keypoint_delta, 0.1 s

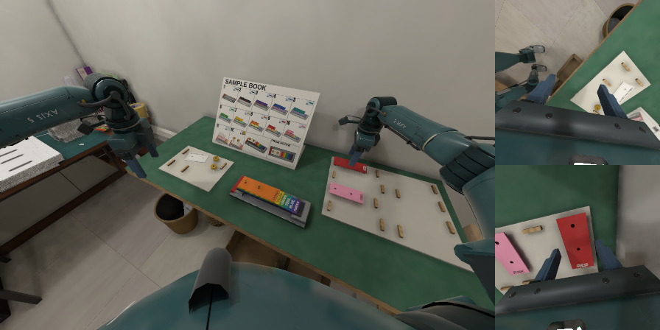R 421 432 506, 0 100 0, 43 0 90, 66. L -297 333 363, 0 100 0, -1 0 100, 80. Base. Camera 1365, 0 68 73, 100 0 0

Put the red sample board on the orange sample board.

R499513500499500500500500500 L500500500 B500500500
